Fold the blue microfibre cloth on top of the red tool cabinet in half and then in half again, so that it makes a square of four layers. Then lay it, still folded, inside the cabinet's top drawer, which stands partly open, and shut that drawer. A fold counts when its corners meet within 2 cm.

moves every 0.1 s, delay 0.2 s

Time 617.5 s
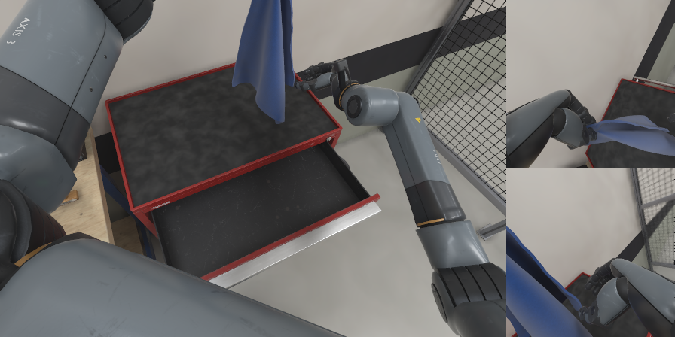C558 R533616386427550547556504583032t517523624i526571625m506571624r485571621e579608259 L509556396471595486515490402000t513460623i524449625m506448625r487453621e456540330

hold
hold
R495500502
R490501504
R487501505e498496508
R487501506e500494509
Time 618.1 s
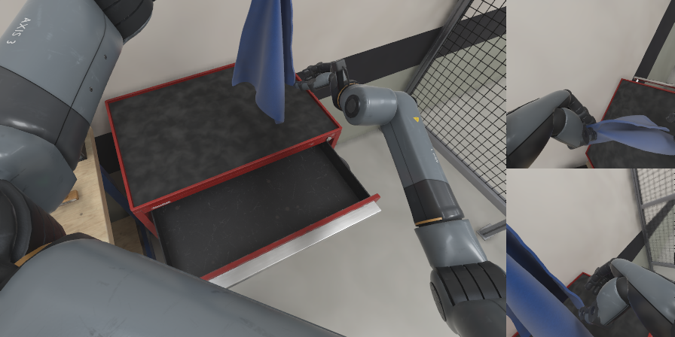C558 R531616387427550547556504583032t517523624i526571625m506571624r485571621e578608260 L509556396471595486515490402000t513460623i524449625m506448625r487453621e456540330

R489500507e499493509
R490500507e498492510
R490501508e498492510
R491501508e498492511
R491500508e499492510
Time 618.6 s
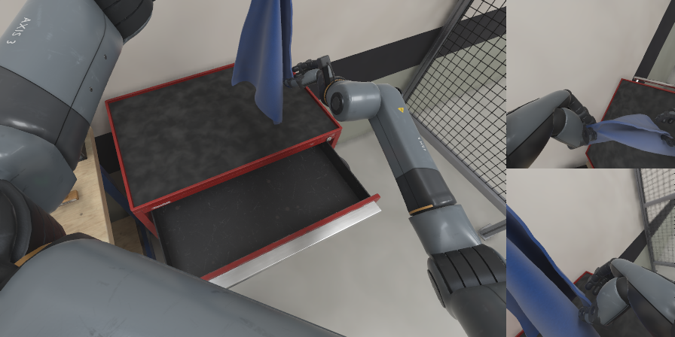C558 R525616391427550547556504583032t517523624i526571625m506571624r485571621e577604264 L509556396471595486515490402000t513460623i524449625m506448625r487453621e456540330

R493500506e499493508
R496500503
R499500501
hold
hold
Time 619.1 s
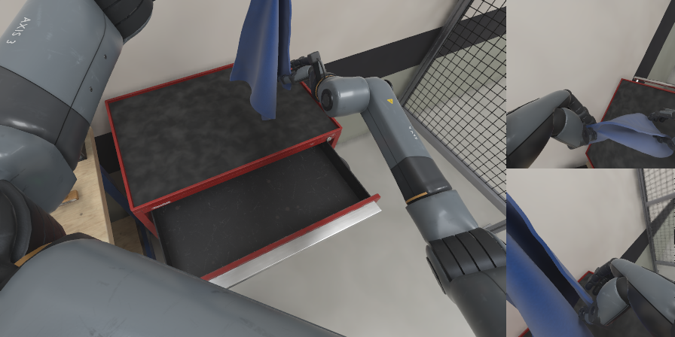C558 R522617394427550547556504583032t517523624i526571625m506571624r485571621e577601269 L509556396471595486515490402000t513460623i524449625m506448625r487453621e456540330

hold
hold
hold
hold
hold
